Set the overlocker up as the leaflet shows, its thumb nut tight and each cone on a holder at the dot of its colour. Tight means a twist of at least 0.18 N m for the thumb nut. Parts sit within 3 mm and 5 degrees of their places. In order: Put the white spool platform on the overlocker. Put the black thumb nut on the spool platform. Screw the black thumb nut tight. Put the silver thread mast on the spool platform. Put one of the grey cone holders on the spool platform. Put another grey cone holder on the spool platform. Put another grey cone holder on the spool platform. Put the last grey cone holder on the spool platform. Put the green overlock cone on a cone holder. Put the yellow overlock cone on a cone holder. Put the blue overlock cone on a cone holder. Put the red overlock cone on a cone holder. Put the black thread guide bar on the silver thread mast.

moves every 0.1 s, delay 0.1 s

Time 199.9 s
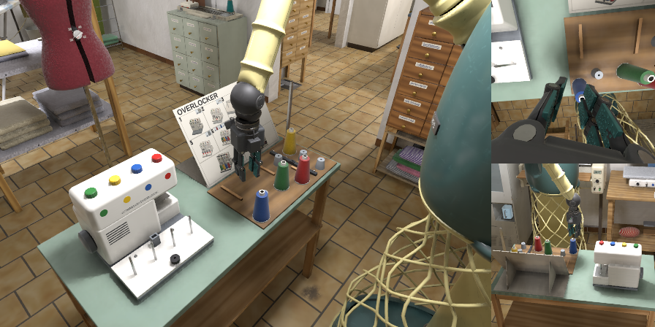C537 R502647450500600499589500546033e550487496

R521484549501495500500e532488542
R521484548500494500500
R522484547500494499500
R521483546501495499500e539492539
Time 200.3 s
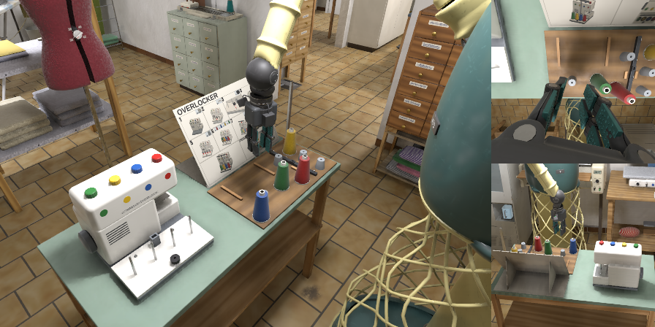C537 R512640471499600499585501553033e565482515

R522483547501495499500e542493540
R522483547501495499500e545495540
R521483546501494500500e546496537
R520483547501494500500e549498535
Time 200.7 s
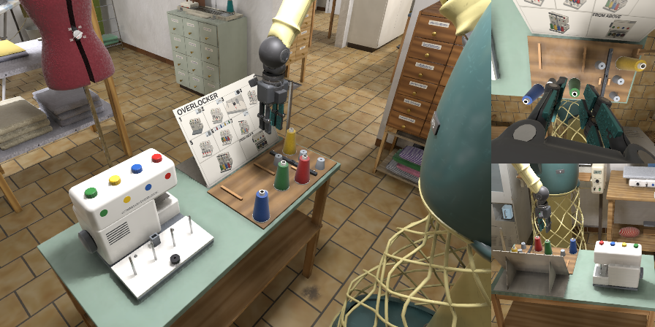C537 R521633491500600500580500560033e585479532

R520482547500495499500e550499533
R520483547500495499500e551502531
R521483547501495500500e552503529
R522483547501495500500e553504526
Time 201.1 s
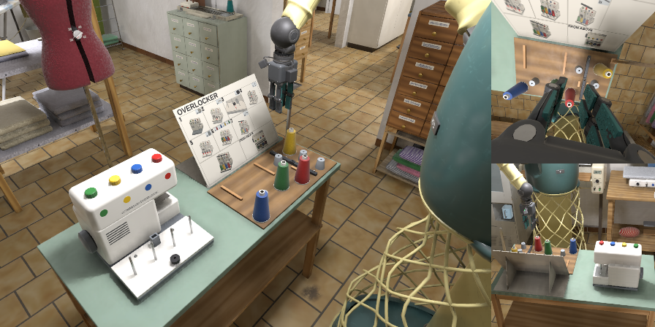C537 R530626511500600499575501566033e608480547

R521482548501495499500e553505523
R520482548501495499500e551508520
R520482548501495499500e551509517
R519484546501495499500e545509513
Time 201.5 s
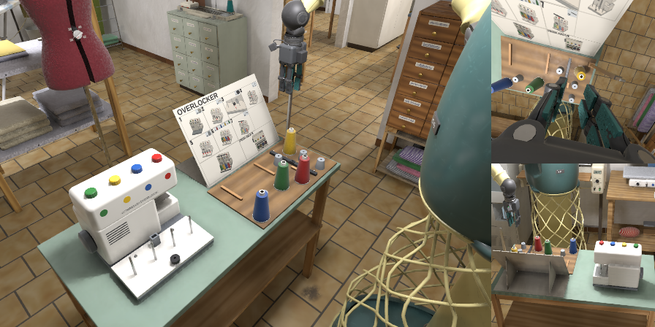C537 R540618531500600499569501572033e632484556

R514495535501496499500e527509509
R507506521e509507506
R501508509502499500500
hold
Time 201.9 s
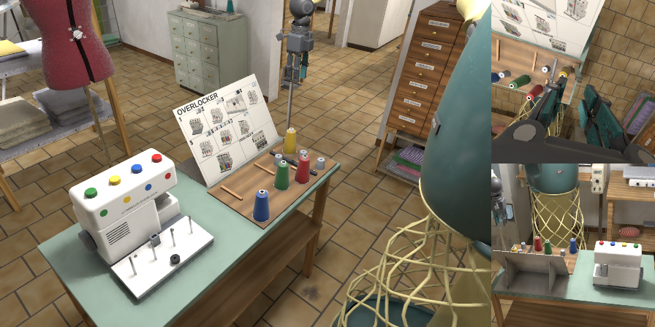C537 R545617544500600499566501575033e640488560

R501499499
R501498500
R500500500
R499507500
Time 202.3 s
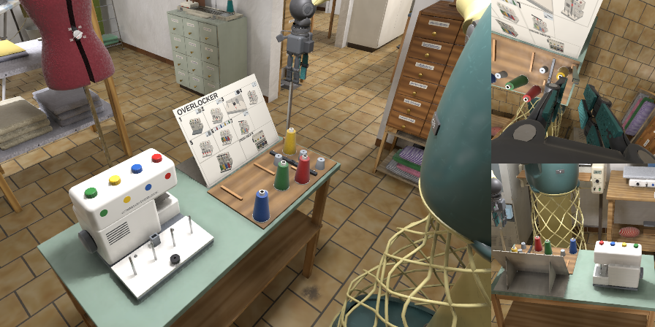C537 R545618545500600500566500575033e640487559

R500516500500499499500
R500525501e487511506
R500530501e485514507
R500528501
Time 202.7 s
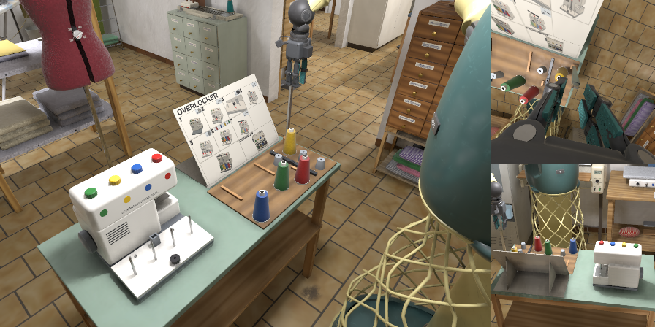C537 R545626545501600500565499576033e634491561

R501520500
R501512499
R501507498500500501475
R500503499
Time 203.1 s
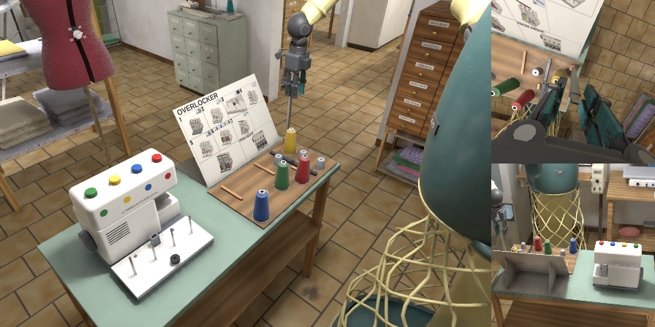C537 R545634545501600500565499576033e630494562

hold
hold
R500498499
R500492499
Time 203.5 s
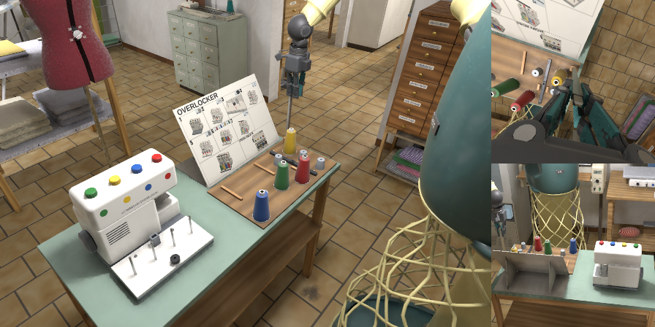C537 R545634545500600500565500576013e630494562

R500486499e508496499
R500481499e511495499
R500478499e512493497
R500479499e511493497
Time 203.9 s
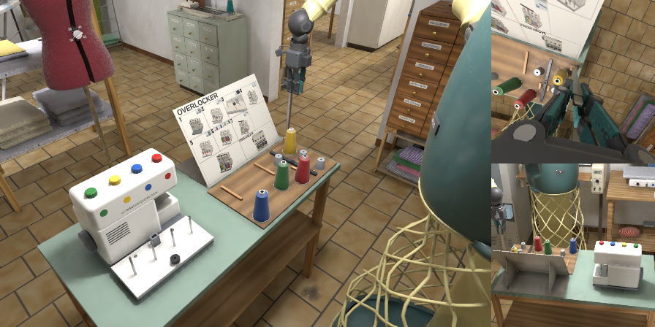C537 R545628545500600500565500576013e635491561

R500483499e509495497
R500490499e505497498
Re500499499
hold
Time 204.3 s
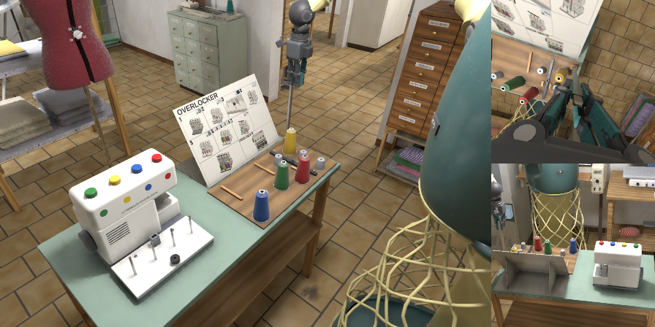C537 R545622545500600500565500576013e638489560

hold
R493499489
R484497478e477495493
R475497467e466492489
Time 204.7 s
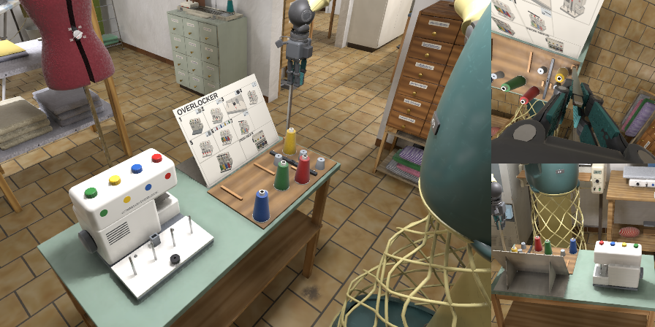C537 R543622542500600500565500576013e632488559

R469496460e459491485
R467496457e455491482
R467497457500501500500e455492481
R466497456e456494479
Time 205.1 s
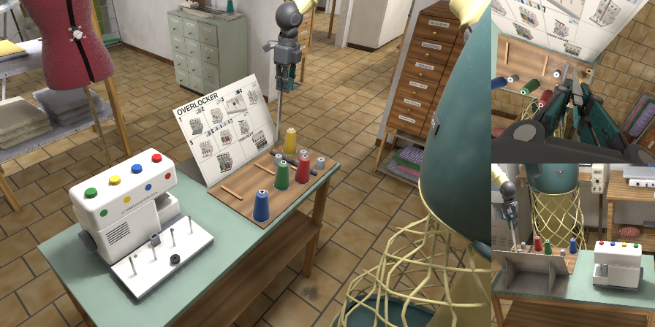C537 R530621526501600501565499576013e613483551

R466497455e457495477
R466497456e459495476
R466497456e459496475
R466497456e460498474
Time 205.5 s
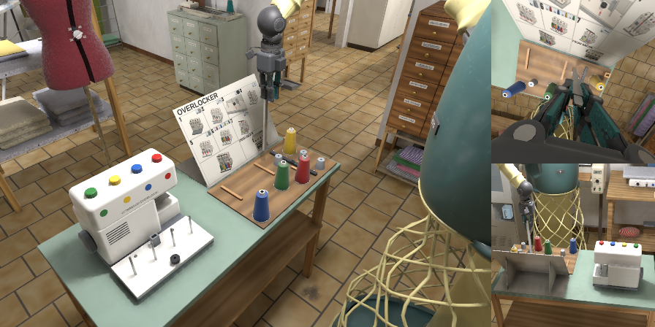C537 R515620507501600501565499576013e594481540

R465497457499501501500e463500473
R465497457e464501472
R465497457e464503472
R466496457e466503471
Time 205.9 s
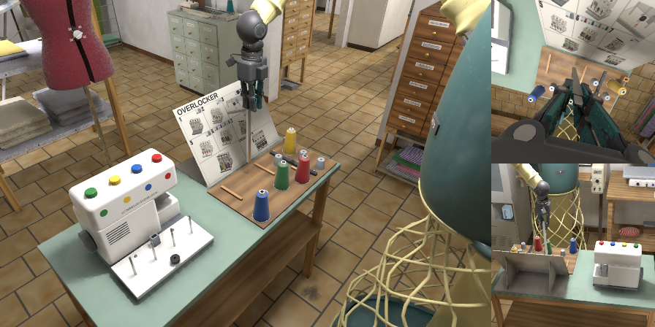C537 R500619488501600500566499575013e577482528

R466495455e467503469
R466495455500501501500e469504469
R467496456e470506469
R468497457e471508469
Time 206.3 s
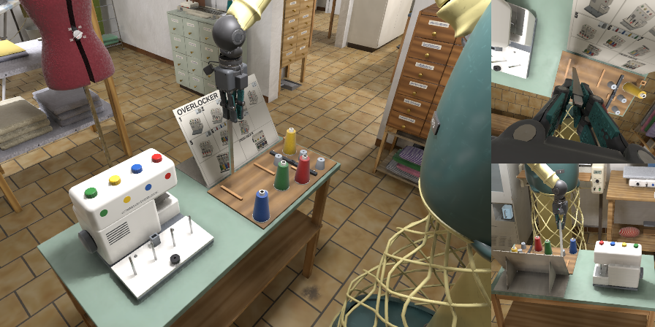C537 R485618469501600500567499574013e563484514

R469496458e473508469
R468496458e474509468
R467496458e474511468
R464497456e473514467
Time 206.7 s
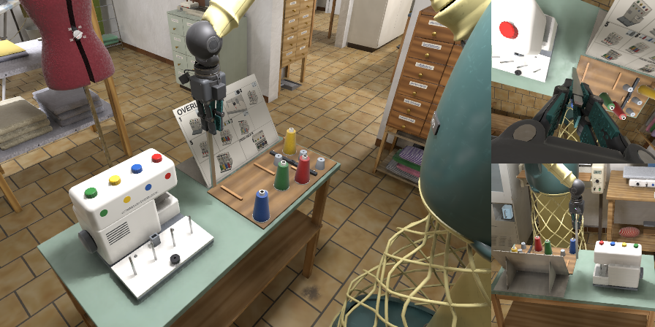C537 R471616451501600500567499574013e551488500

R464498456500501500500e473516465
R466498457e476516465
R467497457e478516465
R468496457e479517464
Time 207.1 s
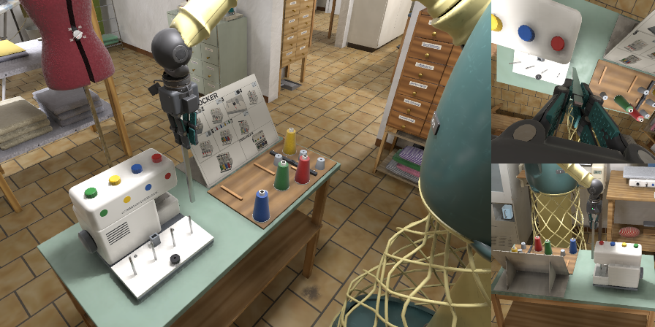C537 R456615432502600500567498574013e540495485

R467495456e481518463
R467496457e481521462
R468498459e482523463
R477506472e486520473
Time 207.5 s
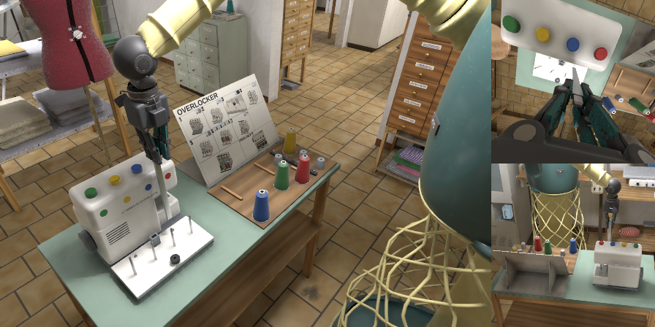C537 R442614413502600500568498574013e531505468

R489514485500501501500e491516485
R497511495
R500504500500500501500
R500499501
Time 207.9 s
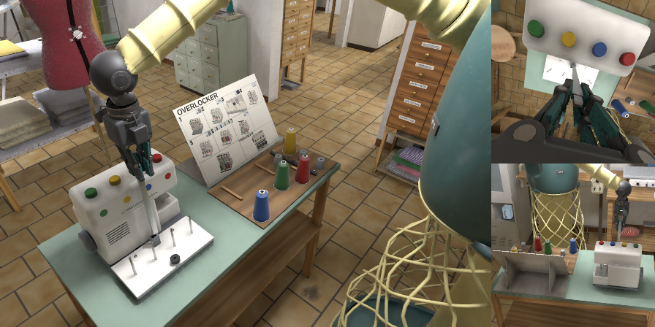C537 R437618407501600500568499573013e529509464

hold
hold
R499503500
R499506500
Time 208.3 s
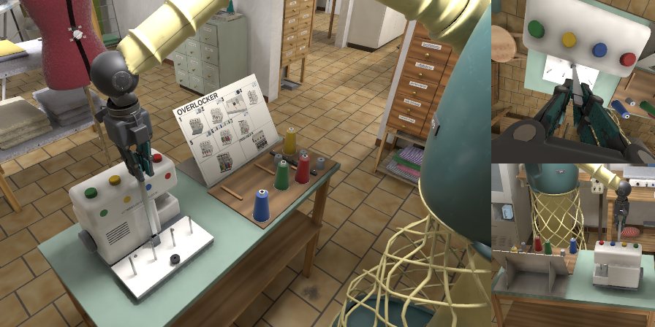C537 R437618407501600501568499573013e529509464

R499507499500499501500
R499506499
R500506500500500500500
R500506500
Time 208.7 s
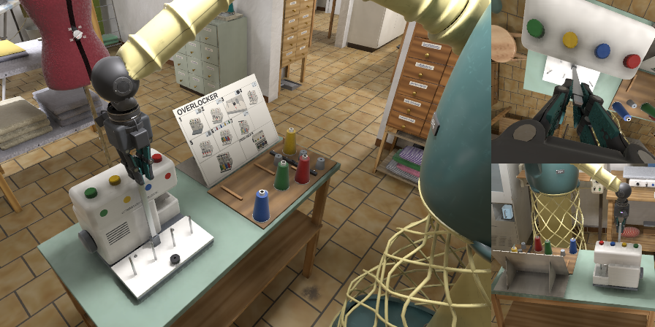C537 R436621407500600501567499574013e528511464

R500504500
hold
hold
hold
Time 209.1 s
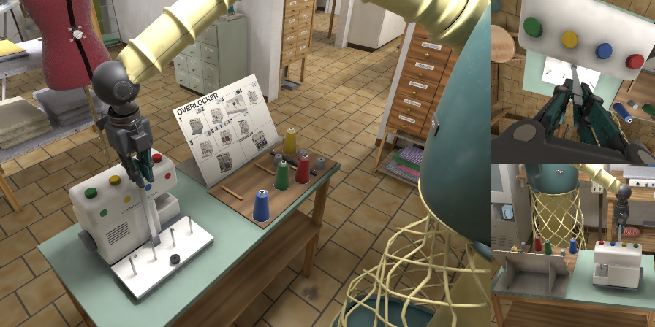C537 R436622407500600501568499574013e528511463

hold
R500506500
R500512500
R501514500
R501512500
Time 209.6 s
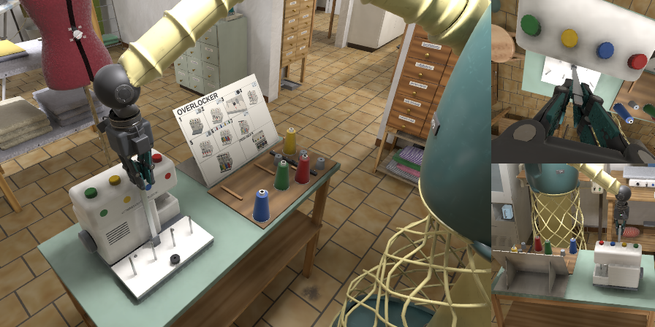C537 R436626407501600500568499574013e527513463

R501509500
R501506500500499500519
R501503500
Re499502503
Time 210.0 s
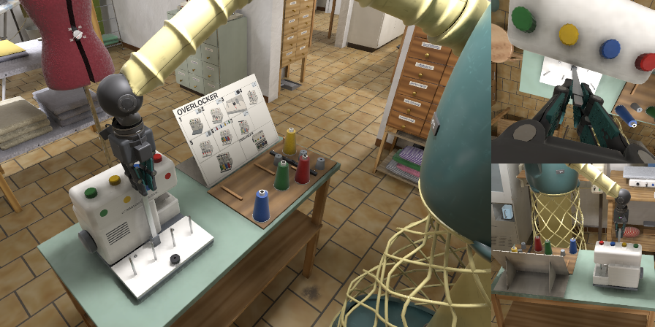C537 R437629407500600500567500574027e526515463

R500500500
hold
hold
hold
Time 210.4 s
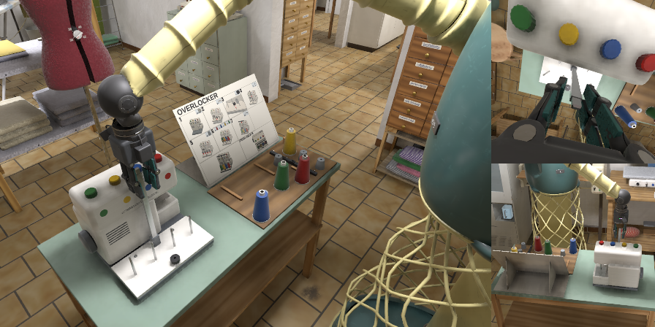C537 R437630407500600500567499574032e526515464

hold
hold
hold
hold
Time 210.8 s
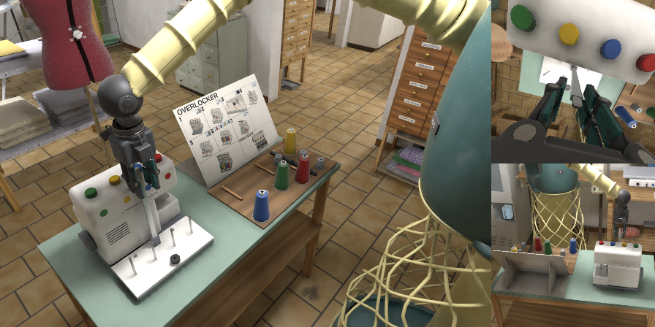C537 R437630407500600500567499574032e526515464

R510499491
R518499483e504490495
R514499486e501500505
R505499494e497513517
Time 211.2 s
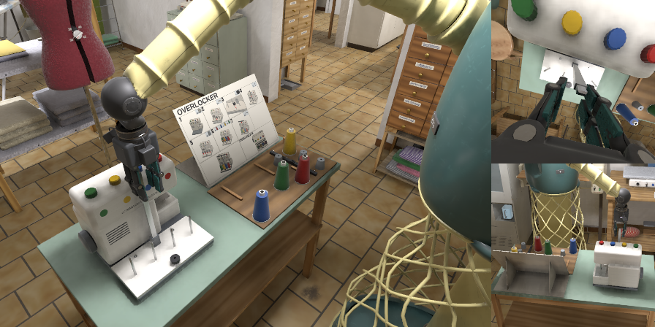C537 R441629402500600500567499574032e527514463

Re495520523
Re495523524
Re496524523
Re497525522
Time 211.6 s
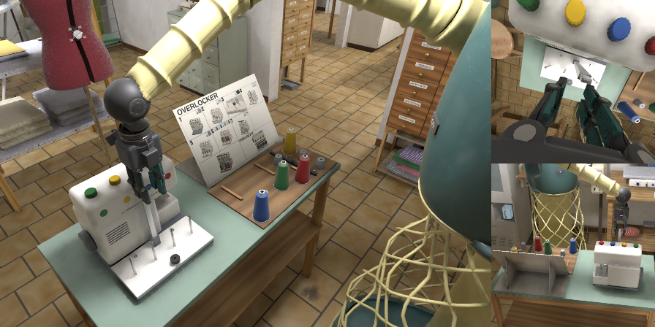C537 R441629402500600500567499574032e525523473

R506501500500501500510e498520520
R524506501501503501500e503502519
R540510505502505501500e509486520
R545513518502507501500e512481524
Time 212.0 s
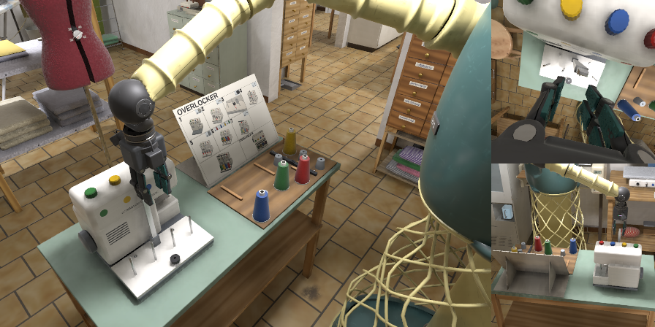C537 R448631402500600501569499572042e526525482

R542515530502509502500e514481529
R540518538502509501500e515482529
R540518538502509501500e515483527
R540518536503509501500e514485524
